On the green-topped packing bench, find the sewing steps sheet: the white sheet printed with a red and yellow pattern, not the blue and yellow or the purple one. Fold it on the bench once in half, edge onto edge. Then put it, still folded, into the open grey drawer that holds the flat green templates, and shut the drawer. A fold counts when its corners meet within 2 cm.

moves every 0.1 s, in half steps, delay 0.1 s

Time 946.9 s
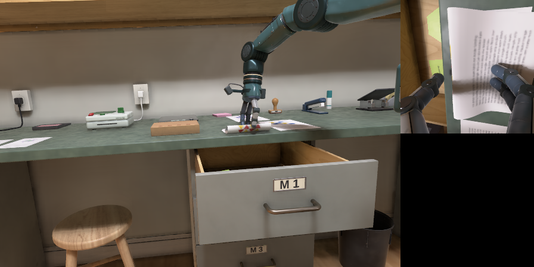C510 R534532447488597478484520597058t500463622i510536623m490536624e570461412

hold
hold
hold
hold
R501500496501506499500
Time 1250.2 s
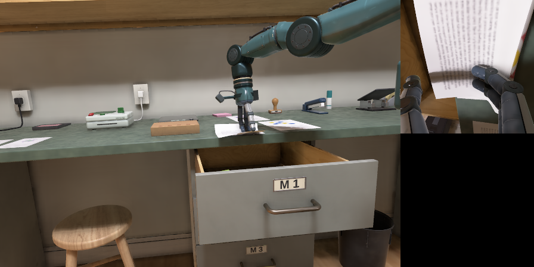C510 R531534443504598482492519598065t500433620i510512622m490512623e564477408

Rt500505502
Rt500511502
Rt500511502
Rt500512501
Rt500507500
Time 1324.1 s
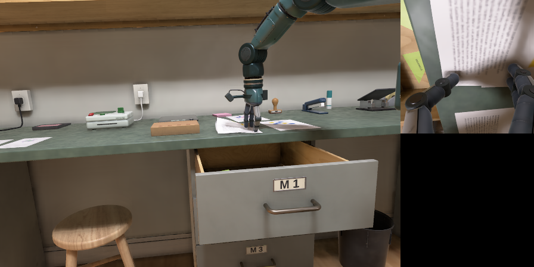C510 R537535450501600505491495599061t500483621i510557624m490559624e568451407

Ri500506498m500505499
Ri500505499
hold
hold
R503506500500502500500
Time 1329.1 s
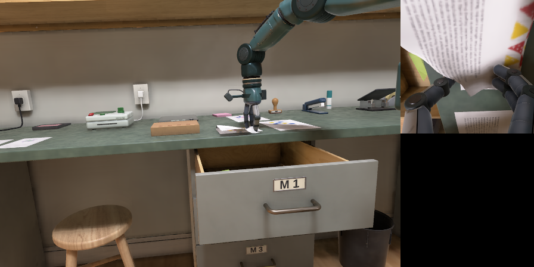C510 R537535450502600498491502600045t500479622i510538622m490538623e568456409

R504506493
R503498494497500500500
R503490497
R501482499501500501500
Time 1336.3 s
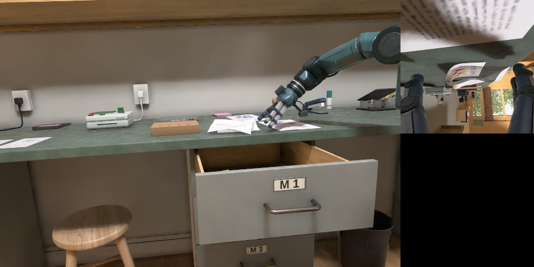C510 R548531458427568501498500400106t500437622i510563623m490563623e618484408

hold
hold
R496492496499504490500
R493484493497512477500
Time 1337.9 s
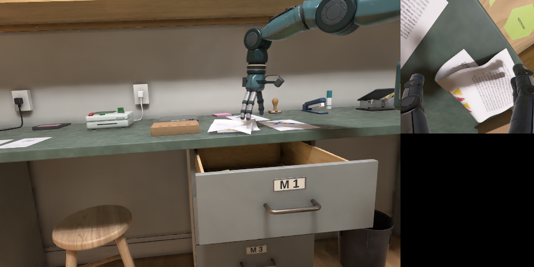C510 R538524453496600503440500420106t500437622i510563623m490563623e582464410

hold
hold
Rt500503500i500499499
Rt500502500
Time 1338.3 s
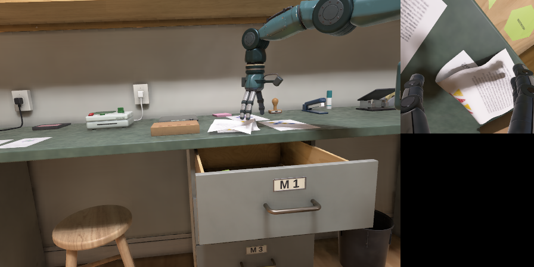C510 R538524453497600502439500421106t500437622i510563623m490563623e581464411

Rt500510503i500498499
Rt500512503i500495500
Rt500512503i500494501
Rt500509501i500495500
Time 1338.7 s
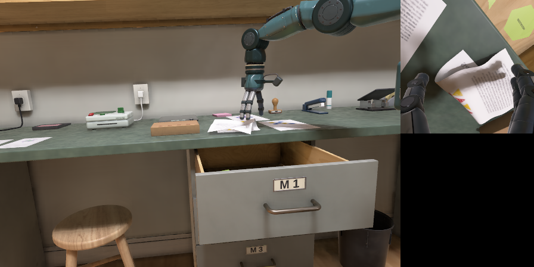C510 R538524453497600502439500421102t500445625i510559623m490563623e581464411

Rt500507500
Rt500507500i500499500
Rt500507500
Rt500507499
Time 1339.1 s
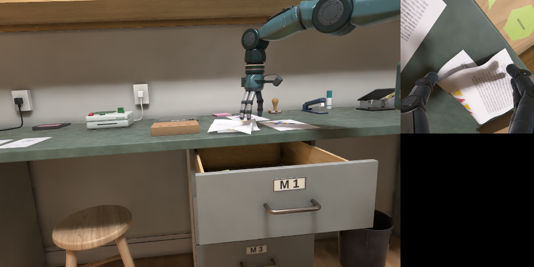C510 R538524453497600502439500421089t500456626i510554623m490563623e581464411

Rt500507499
Rt500507498
Rt500507498
Rt500507498
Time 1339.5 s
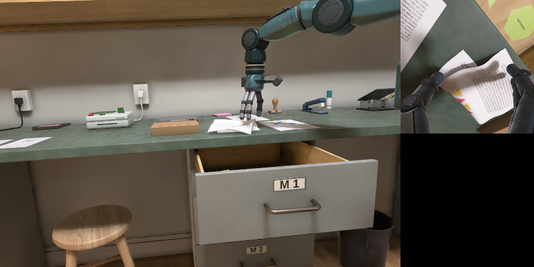C510 R538524453497600502439500421080t500464625i510555623m490563623e581464411

Rt500506498
R504502496
hold
R503500497
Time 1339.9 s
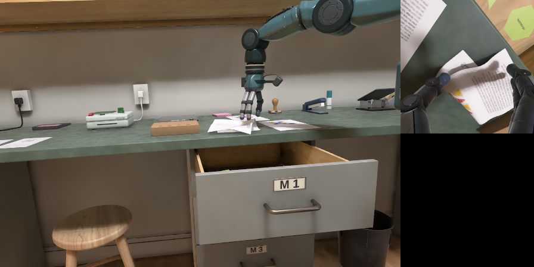C510 R538525453497600502439500420073t500472622i510555623m490563623e581464410

hold
Rt500499500
R503504497
R503510497499502499500
R501516499
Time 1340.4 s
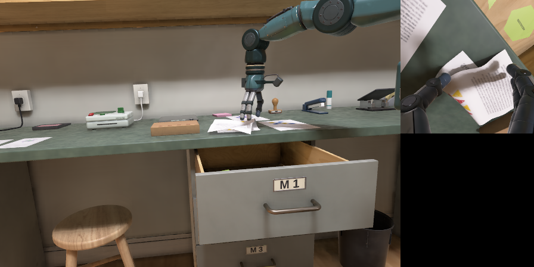C510 R538525453497600502439500421073t500472622i510555623m490563623e581464410

R501520499499500499500
R503524497497500497500
R500526497
R499522496500500497500
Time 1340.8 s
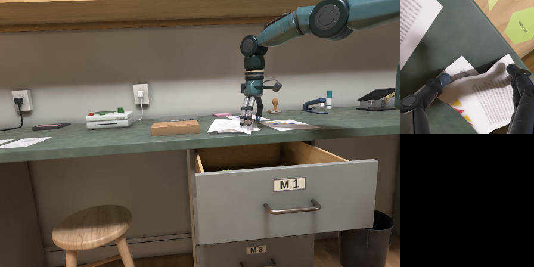C510 R538530453499600500439500421073t500472622i510555623m490563623e579466411

R499516496
R499508496
hold
R503502497
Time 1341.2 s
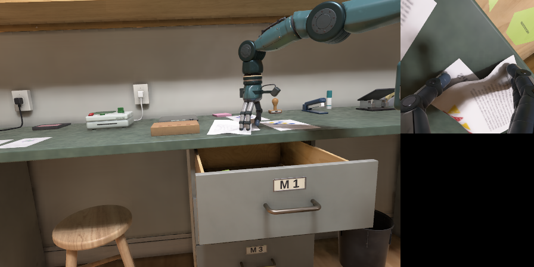C510 R537533453500600500439500421073t500472622i510555623m490563623e577468411

hold
hold
Ri500504500m500503498
hold
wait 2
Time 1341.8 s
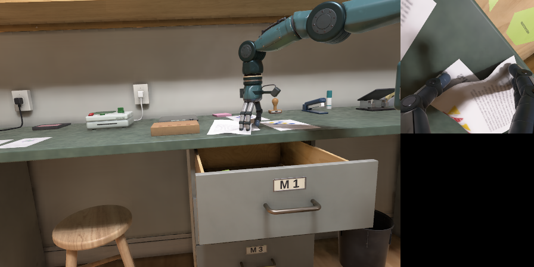C510 R538533453500600500439500421076t500472622i510558623m490565622e577468411

Rm500501500
hold
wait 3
R501504499t500501500
R501510499
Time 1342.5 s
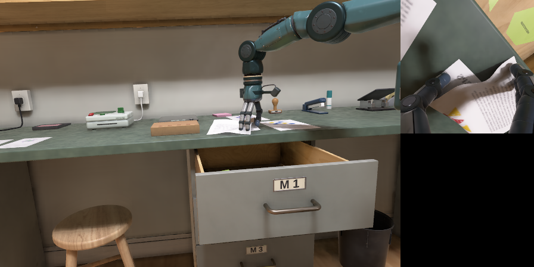C510 R538533453500600500439500421077t500472622i510559623m490566621e577468411

R501512499
R501512496
R501512496
R503512497
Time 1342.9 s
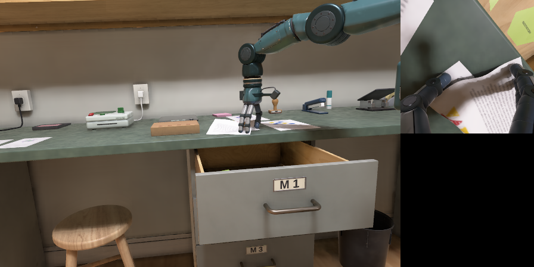C510 R537535453500600500439501421076t500472622i510559623m490566621e577470411

R503514497
R503516497
hold
R501516496
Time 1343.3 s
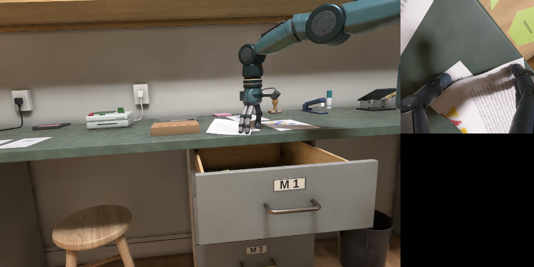C510 R537535453500600501439501421076t500473621i510559623m490567621e577470411

Ri500497501
hold
Ri500496501
Ri500495502
R501510496
R503502497i500494502
R503492497499498501500
R504482499i500498500e504490501
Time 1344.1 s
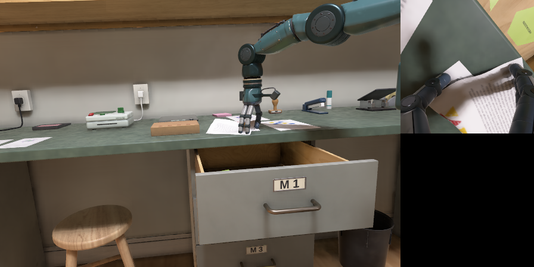C510 R537535453500600501439501421076t500472622i510558624m490567621e577470411

R507474499500494500500i500502499e507492499
R506474500500486500500i500504499
R503502497500500500500
hold
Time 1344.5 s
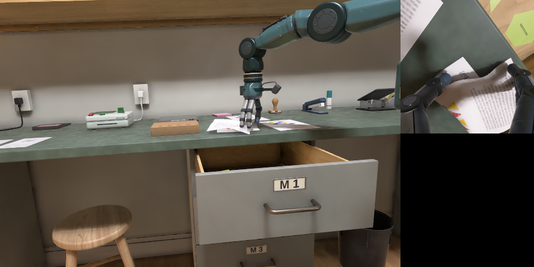C510 R538530453500600500444500417075t500472622i510556624m490567621e578468411

Rt500499500
hold
hold
hold
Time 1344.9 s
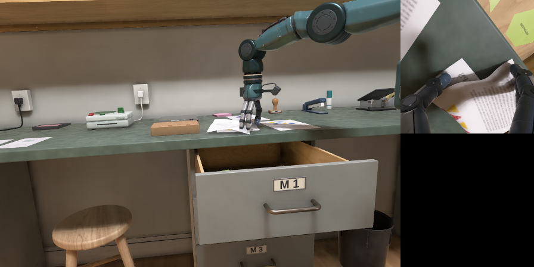C510 R538532453500600500441500419076t500472622i510558623m490567621e578469411

R503496500500494500500
R504492501500488500500
R506488503501480501500t500501500
R508484506501476501500
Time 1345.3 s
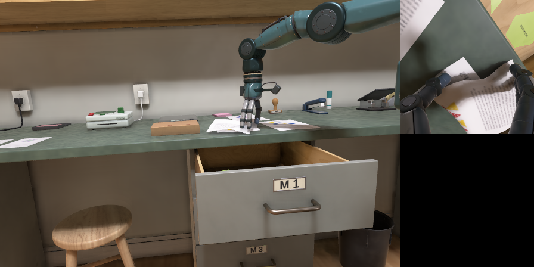C510 R538531453500600500444500417077t500472622i510558623m490567621e578468411

R508482506500474500500
R507484504500474500500
R506488503500480500500
R506492503500486500500
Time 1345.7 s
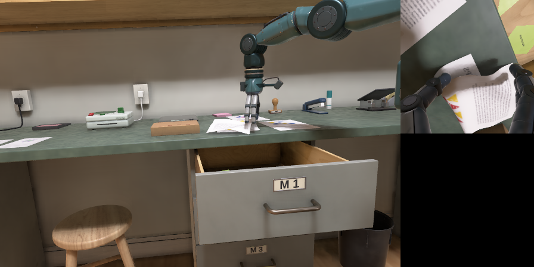C510 R539527455500600500462500408076t500472622i510558623m490567621e578466412

R503496500500492500500
hold
R503500497
hold
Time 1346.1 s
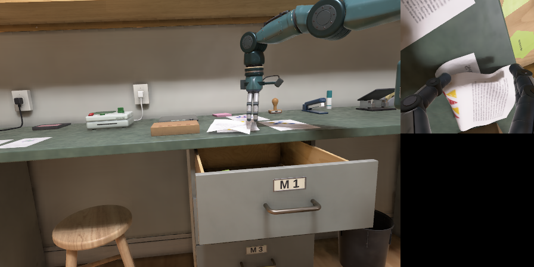C510 R539526456500600500468500405076t500472622i510558623m490567621e578466412

Rt500483501i500494500m500503499
Rt500483502i500486502m500503498
Rt500480500i500477503
Rt500480497i500477502
Rt500481496i500477500
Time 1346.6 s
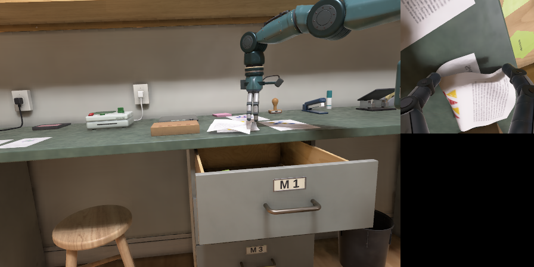C510 R539526455500600500468500405087t500456624i510546625m490569620e578466412

Rt500484496i500478498m500501500
Rt500488496i500478496
Rt500491497i500480495
Rt500493497i500482494
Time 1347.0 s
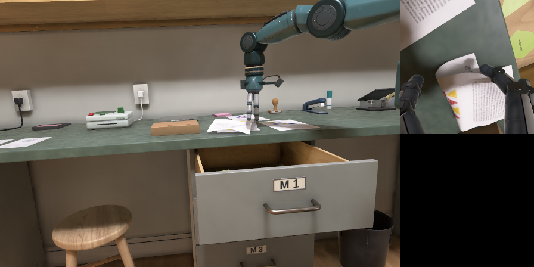C510 R539526455500600500468500405094t500435619i510516624m490570620e578466412

Rt500494498i500488496
Rt500495498
Rt500496498
Rt500495498
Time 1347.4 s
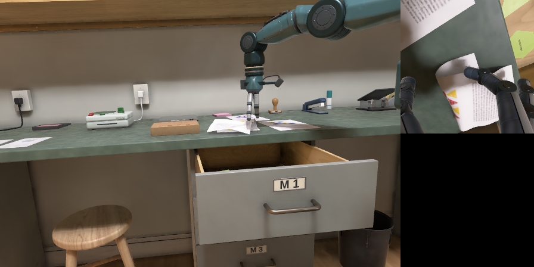C510 R539526455500600500468500405094t500428616i510502619m490570620e578466412

Rt500496498i500505504
Rt500496497i500506504
Rt500495496
Rt500496497
Rt500498499
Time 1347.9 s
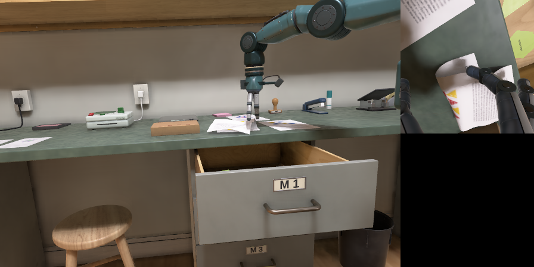C510 R539526455500600500468500405102t500421613i510506622m490570620e578466412

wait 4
Rt500501500
hold
hold
hold
R504506499501502499500
R504514499503506497500
